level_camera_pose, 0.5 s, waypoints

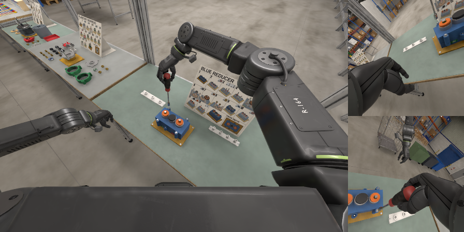R -32 371 458, 0 100 -1, -97 -1 -24, 25, tips 12 20 104, 21 58 106, 4 58 105, -9 35 47, -18 35 43. L -321 508 295, 0 100 0, -17 0 -99, 10, tips 13 -24 105, 13 -56 106, 5 -37 62, -9 -34 55, -18 -33 50. Base. Head 0 56. Camera 1550, 0 83 56, 100 0 0
R492593365500600499403499476025t500500500i500500500m500500500r500500500l500500500 L420627324500600500483500401010t500500500i500500500m500500500r500500500l500500500 B500500500 E500500

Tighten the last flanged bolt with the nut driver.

R492595366500600500403500474011t502521493i497487496m500490497l501499501 Lm500501499 E499500
